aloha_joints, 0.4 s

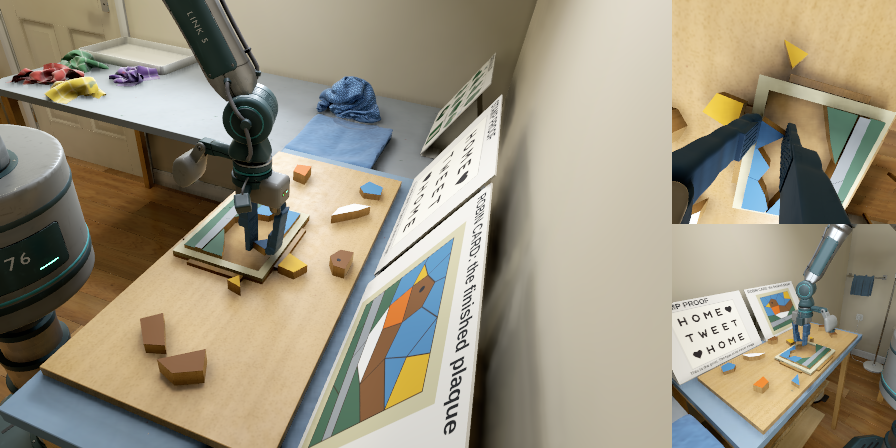R joints -32 40 113 0 27 -70, 452 267 54, 0 0 -100, -98 -22 0, 28. Torso joints 255. Camera 887 -199 554, -41 71 -58, 83 55 9
[-0.564, 0.690, 1.974, 0.001, 0.475, -1.228, 0.32, 0.255]

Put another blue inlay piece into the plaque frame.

[-0.568, 0.704, 1.981, -0.003, 0.448, -1.230, 0.29, 0.255]
